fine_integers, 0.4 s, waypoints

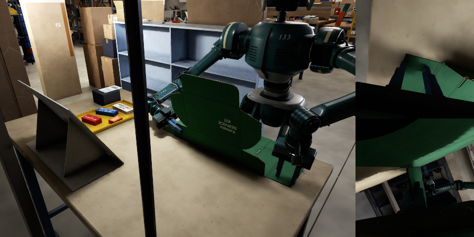R 531 -153 47, 5 96 -26, -98 9 17, 2. L 504 277 20, -6 -8 -99, 11 -99 8, 36. Base. Camera 1195 443 527, -66 -61 -43, -67 74 -1
53145,-15283,4671,-12514,15757,11556,225,50447,27749,2043,30544,1599,-1009,3646,0,0,0

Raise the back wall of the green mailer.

52997,-15418,4071,-14343,13678,10975,0,51523,28054,5043,25076,8001,-5841,3046,10,35,2
